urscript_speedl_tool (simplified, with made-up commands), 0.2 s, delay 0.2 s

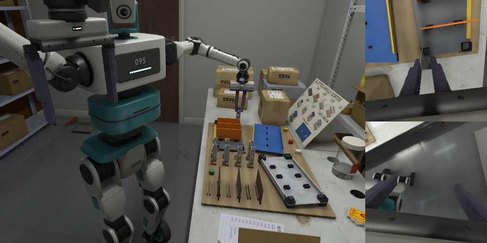R -202 196 478, 0 100 0, -64 0 -76, 128. L 330 562 1325, 0 100 0, -99 0 13, 21. Base. Camera 684, 0 44 90, 100 -1 0

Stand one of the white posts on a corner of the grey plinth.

right: speedl(in_tool([0.000, 0.000, 0.000, 0.00, 0.00, 0.00]), a=5)
right: rq_move(0)
left: speedl(in_tool([0.000, 0.000, 0.000, 0.00, 0.00, 0.00]), a=5)
left: rq_move(183)
set_base([0.000, 0.000, 0.00])
